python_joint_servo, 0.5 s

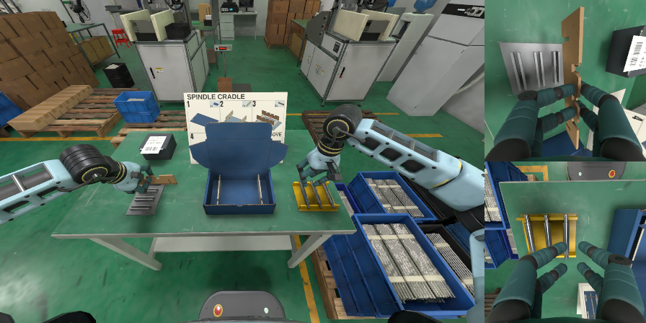R joints 71 56 -68 108 -98 99 140, 456 -235 118, 0 0 -100, -1 100 0, 16, tips 19 -5 130, 19 27 131, -19 27 131, -19 -5 129. L joints 51 86 -59 126 -115 66 45, 462 338 92, 43 0 -90, 90 1 43, 0, tips 19 17 133, 19 6 119, -19 8 117, -19 20 133. Torso joints 652. Base. Head 0 47. Camera 132 1 552, 68 0 -73, 0 -100 0
right.servo_j([1.239, 0.971, -1.182, 1.893, -1.715, 1.734, 2.437])
right.gripper.move(0.016)
right.move_thumb(0.019, -0.005, 0.130)
right.move_index(0.019, 0.027, 0.131)
right.move_middle(-0.019, 0.027, 0.131)
right.move_ring(-0.019, -0.005, 0.129)
left.servo_j([0.882, 1.493, -1.031, 2.192, -2.009, 1.147, 0.779])
left.gripper.move(0.000)
left.move_thumb(0.019, 0.017, 0.133)
left.move_index(0.019, 0.006, 0.119)
left.move_middle(-0.019, 0.008, 0.117)
left.move_ring(-0.019, 0.020, 0.133)
torso.move(0.652)
base.move(0.000, 0.000, 0.000)
head.move(-0.002, 0.819)

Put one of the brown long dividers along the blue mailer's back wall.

right.servo_j([1.241, 0.971, -1.181, 1.894, -1.712, 1.736, 2.437])
right.move_thumb(0.019, -0.006, 0.130)
right.move_middle(-0.019, 0.027, 0.132)
left.servo_j([1.081, 1.069, -1.143, 2.263, -2.158, 1.516, 1.118])
left.move_thumb(0.020, 0.006, 0.129)
left.move_index(0.019, 0.010, 0.117)
left.move_middle(-0.019, 0.011, 0.115)
left.move_ring(-0.019, 0.018, 0.132)
torso.move(0.651)
